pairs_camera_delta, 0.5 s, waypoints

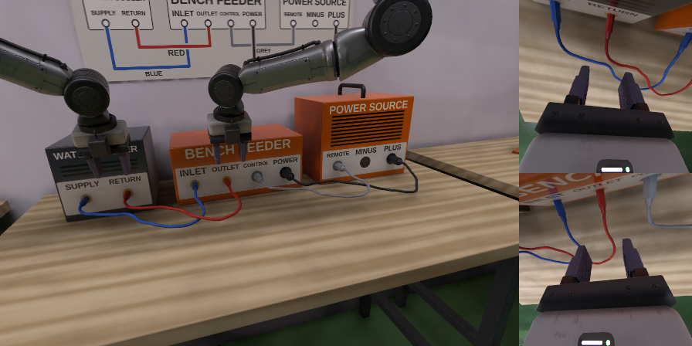R -73 -44 702, -5 81 58, 96 -12 24, 51. L -328 -12 636, -4 81 58, 97 -12 23, 48. Base. Camera 351, -4 -94 -34

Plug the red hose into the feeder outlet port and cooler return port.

R: position x=+2 y=-15 z=-16 rotation rx=+0.0 ry=+0.0 rz=+0.0 grip=+19 | L: position x=+2 y=-14 z=-17 rotation rx=+0.1 ry=-0.1 rz=+0.0 grip=+22 | base forward=+0 left=+0 turn_left=+0.0
